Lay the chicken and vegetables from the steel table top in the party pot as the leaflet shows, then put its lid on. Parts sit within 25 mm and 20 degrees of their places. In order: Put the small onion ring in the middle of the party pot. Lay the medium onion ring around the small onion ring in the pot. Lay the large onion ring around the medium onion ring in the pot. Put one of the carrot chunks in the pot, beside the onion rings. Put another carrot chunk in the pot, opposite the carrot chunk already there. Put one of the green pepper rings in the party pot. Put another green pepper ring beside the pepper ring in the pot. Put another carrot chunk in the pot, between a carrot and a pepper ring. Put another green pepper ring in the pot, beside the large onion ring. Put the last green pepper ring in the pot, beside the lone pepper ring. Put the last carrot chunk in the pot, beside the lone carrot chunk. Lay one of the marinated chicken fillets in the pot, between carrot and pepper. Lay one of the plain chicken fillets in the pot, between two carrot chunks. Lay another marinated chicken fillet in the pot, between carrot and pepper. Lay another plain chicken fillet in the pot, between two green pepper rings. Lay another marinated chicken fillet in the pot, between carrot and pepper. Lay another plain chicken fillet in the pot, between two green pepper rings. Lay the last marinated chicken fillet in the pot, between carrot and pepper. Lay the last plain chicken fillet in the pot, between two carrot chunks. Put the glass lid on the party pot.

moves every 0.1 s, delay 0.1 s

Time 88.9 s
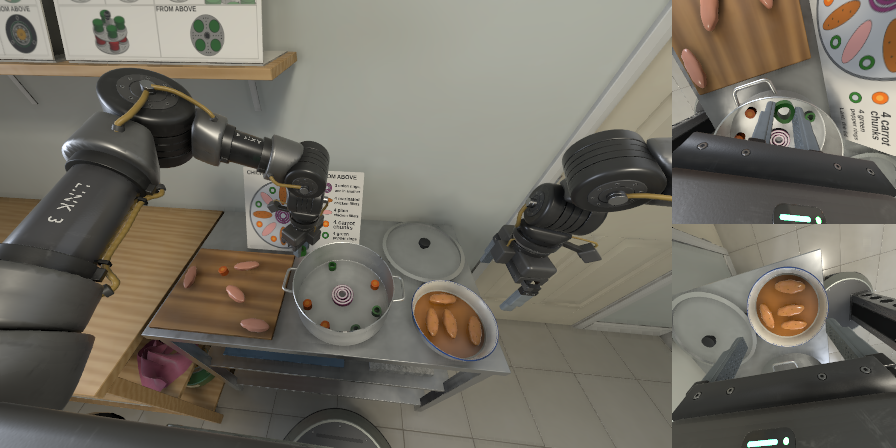C544 R588612318500600500488500401110e634523283 L475629353483598511557501582025e433529334

L512548495500492500500
L507543496501494500500e515532503
L503539497501495500500e509531502
L501528499500497499500e502526501
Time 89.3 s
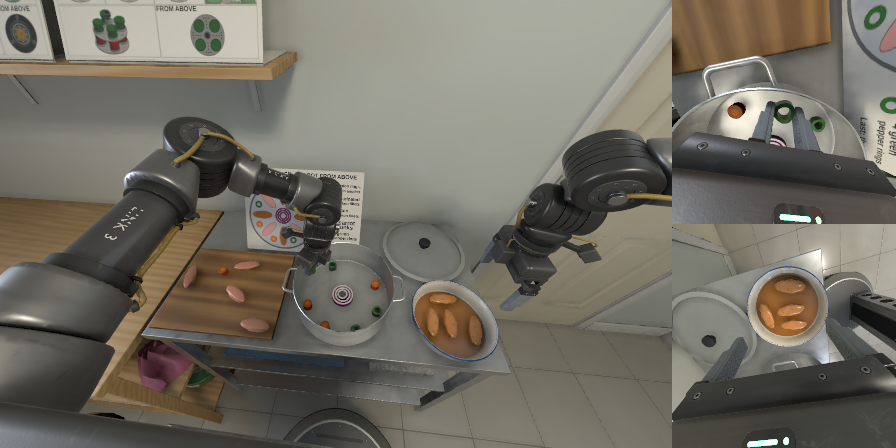C544 R588612318500600500488500401110e634523283 L479649352482598509548501588025e442545336

L499519500
L498509500
L499503499
hold
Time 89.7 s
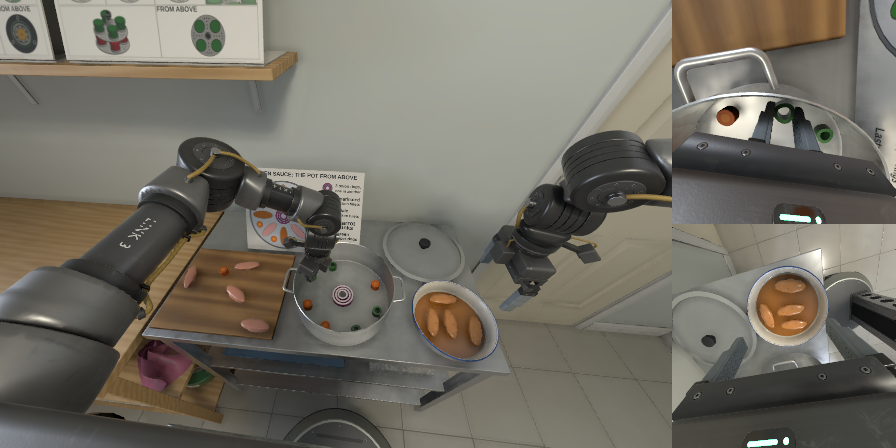C544 R588612318500600500488500401110e634523283 L479656351483598509547501588025e443553336

hold
L500505500
L500511500
L499514500
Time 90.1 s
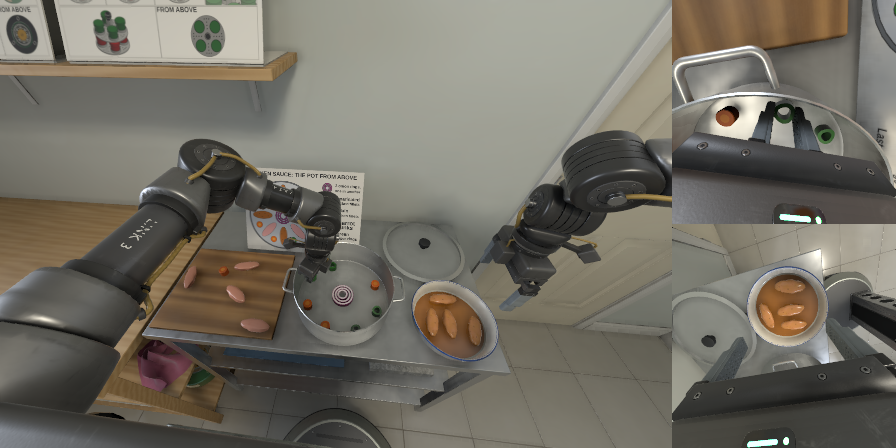C544 R588612318500600500488500401110e634523284 L479658351482598509547501588025e443554336

L499512501
L499508500
L499505499500500500515
L500502500500500500510
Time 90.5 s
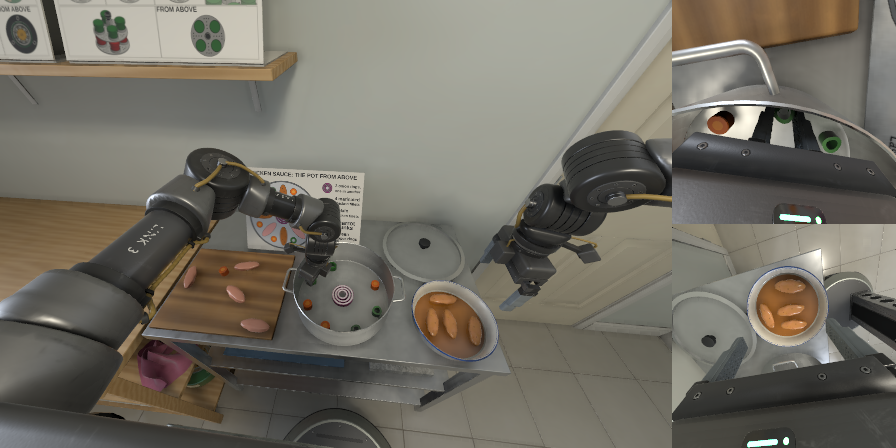C544 R588612318500600500488500401110e634523283 L479662351482598508547501588025e443557336

L500501500
hold
L500499500
L500488500
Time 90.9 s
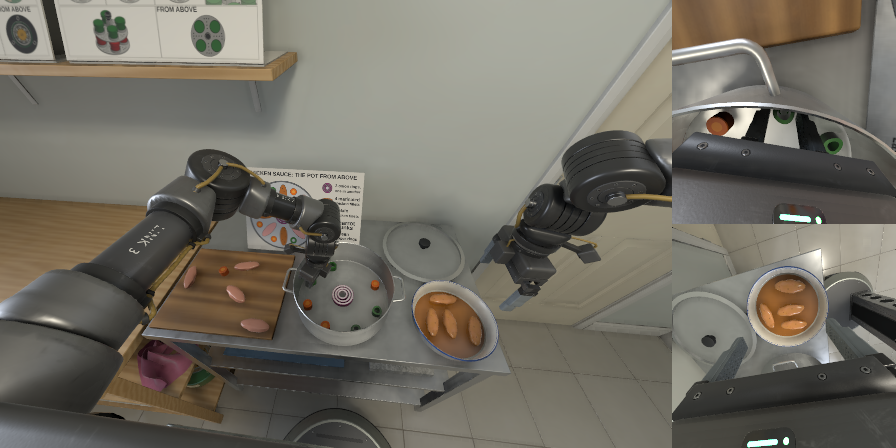C544 R588612318500600500488500401110e634523283 L479663351482598508547501588035e444558336

L500475500
L498461500501503500500
L496451500500507500504e490459499
L492447500500510500500
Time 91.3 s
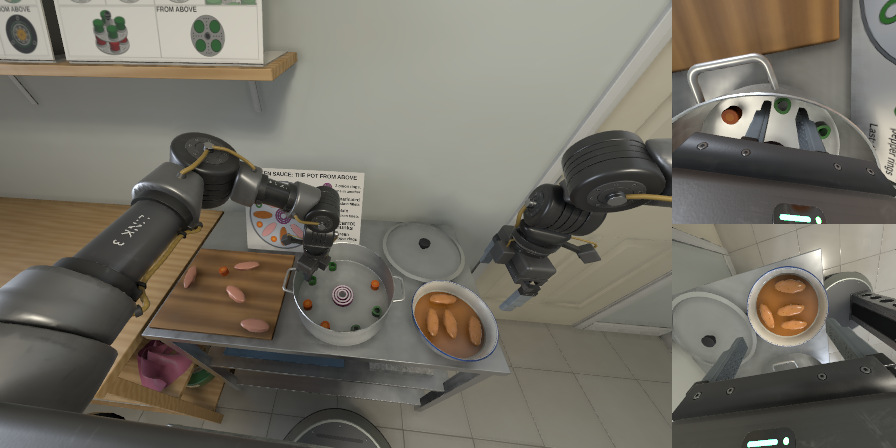C544 R588612318500600500488500401110e634523283 L478650351483598510549500587035e441551336

L487448502500511500500
L478458504500510500500
L468473504499509501500
L457487505499511501500
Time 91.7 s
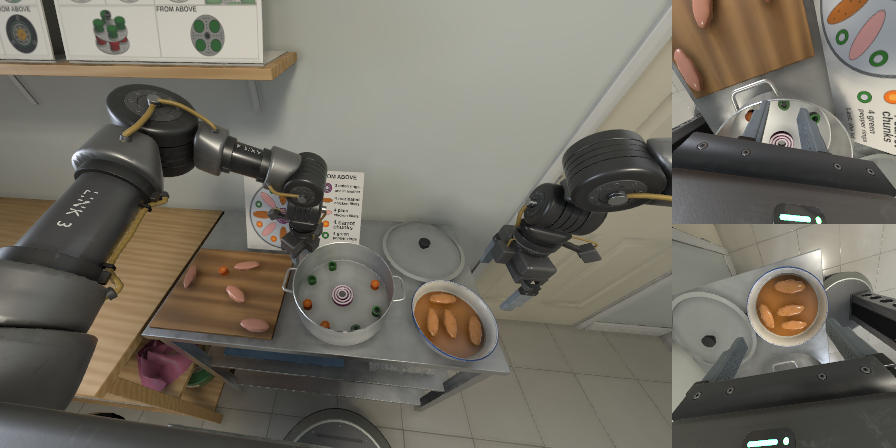C544 R588612318500600500488500401110e634523284 L471630353485598513562500578039e432533335

L449499506499512500500
L447508505500512500500e450502491
L447513504500512500500e452504489
L449516504500513500500
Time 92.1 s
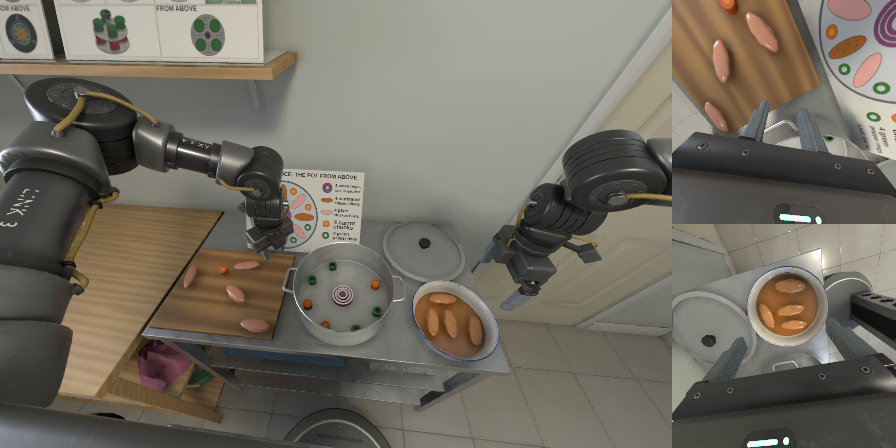C544 R588612318500600500488500401110e634523283 L450631355487598515575500566039e412531332

L450518504500513500500e451518485
L451519505500512500500e450524482
L450519507500512500500
L451519505500511500500e456524477
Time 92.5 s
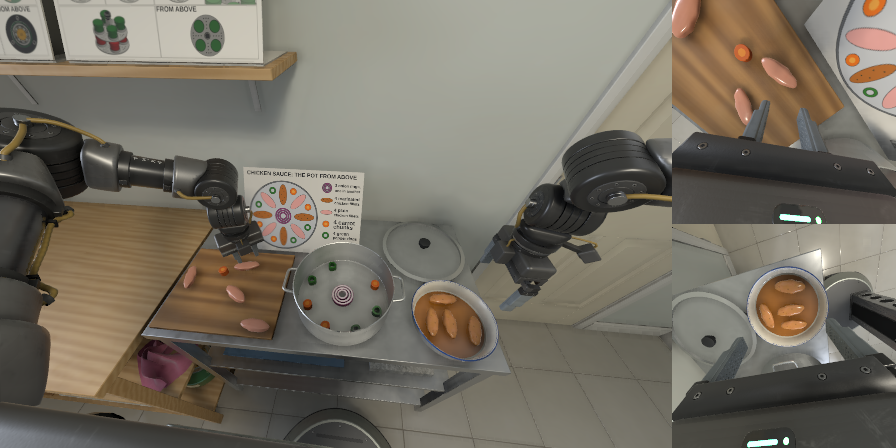C544 R588612318500600500488500401110e634523283 L429639357490598516586500551039e391538325

L453520503501510500500e460522476
L458520502501509500500
L464518502500507500500
L477516501500504500500
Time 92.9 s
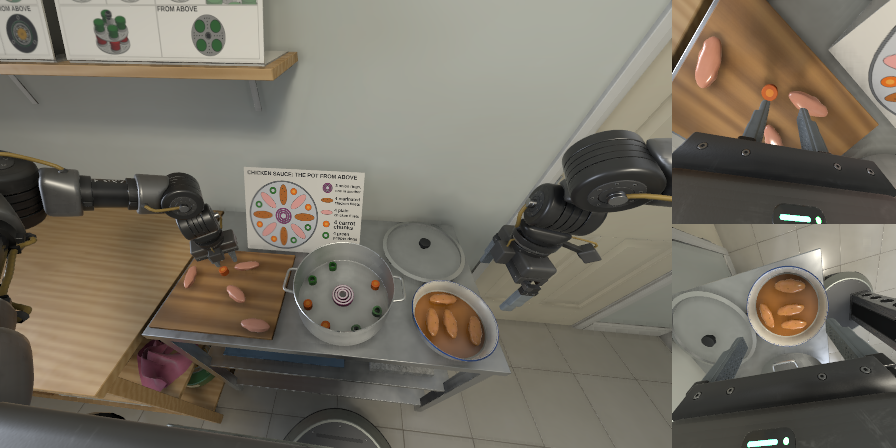C544 R588612318500600500488500401110e634523284 L410647359492598518592500538039e375546316

L488514500
L496508500
hold
L500499500
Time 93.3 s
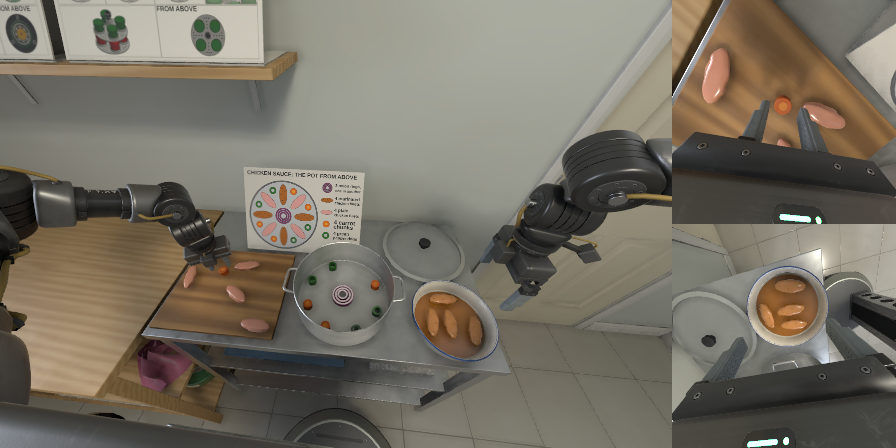C544 R588612318500600500488500401110e634523283 L404652359493598518593500536039e371550313

hold
hold
hold
R500504499500504500460 L500506501
R501509499500509500460 L500511501
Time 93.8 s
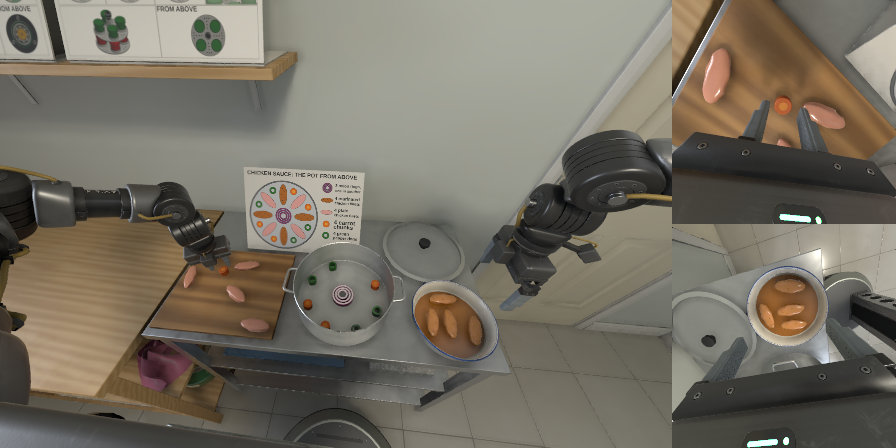C544 R588612318500600500488500401110e634523283 L404652359493598518593500536039e371550313

R503513499500514500460e501504501 L499515500e500515500
R504515499500517500460e504510500 L499516499e499516498
R504515499500518500460 L500513499
R504515497500518500461 L501508500500500500481
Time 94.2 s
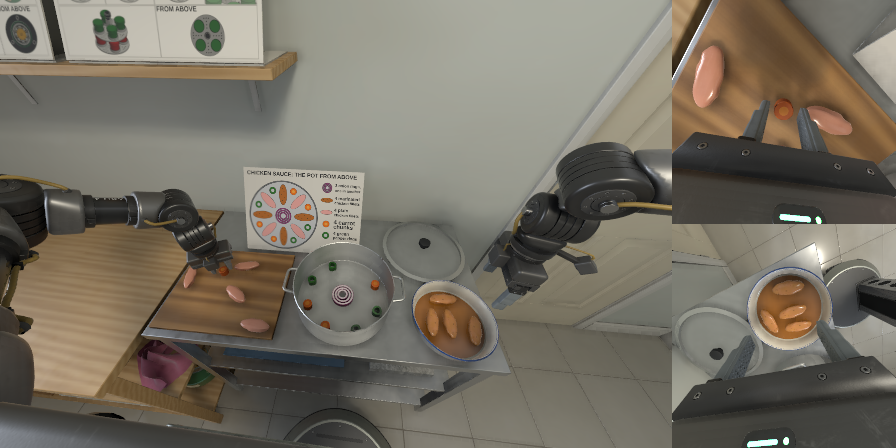C544 R589617318500600500469500405080e635526284 L404658359493598518593500536039e371555313

R504514497500518500500 L501504501
R504514497500519500500
R504513498500519500500 L500501500
R503512498500519500500
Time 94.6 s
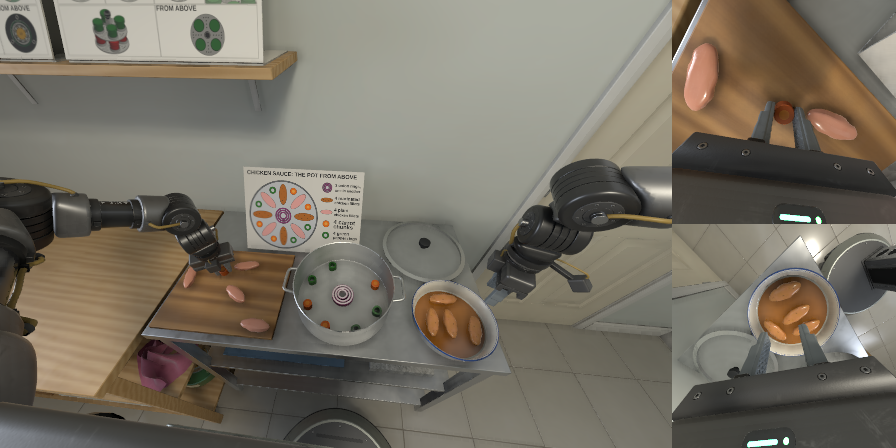C544 R590623317500600500444500417041e636531284 L404660359493598518593500536026e372556314

R503512498501518500500
R503513499501518500500 L501499500500500500492
R503514499500519500500e501507501 L504490500
R502513499500519500500 L510479502500501500500
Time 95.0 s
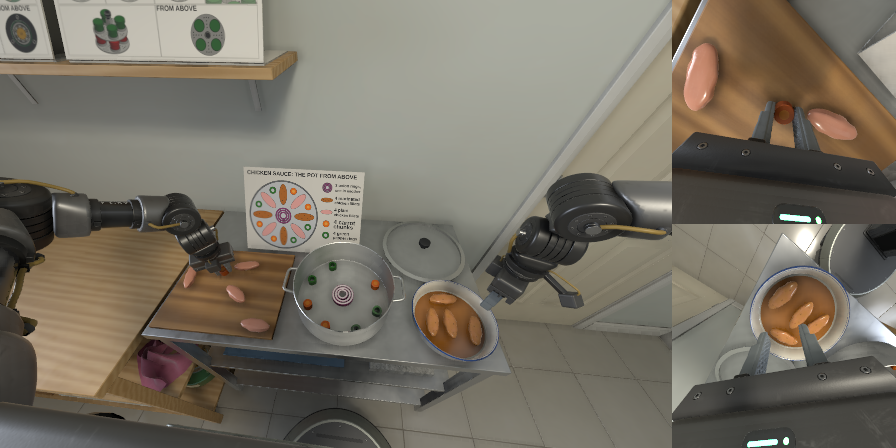C544 R592629316500600500424500435041e638535284 L404660359493598518593500536026e372556314

R502512498500518500500 L522472503500503501500
R504512498500518500500 L534471504500506501500
R504513498500519500500 L543472504500509500500
R503514498500519500500 L547474503500510500500
